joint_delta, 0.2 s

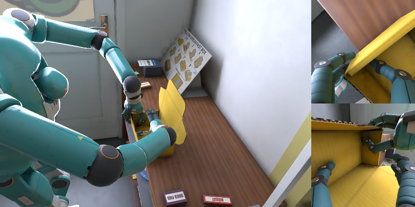R joints 68 43 -79 72 139 -40 -88, 512 -14 835, 1 82 -58, -8 58 81, 124, tips 0 -71 145, 12 71 147, -12 70 147. L joints 74 34 -80 90 65 -81 -146, 455 82 786, 10 11 -99, 76 -65 1, 28, tips 0 21 141, 12 -24 144, -12 -25 144. Torso joints 486. Base. Camera 302 -723 1533, 23 76 -61, 97 -23 8

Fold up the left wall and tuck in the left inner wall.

R486494506489505493487502t500480491i500500500m500499500 L520465477467504452499479t500487497i500515497m500518496 T499 B500500500
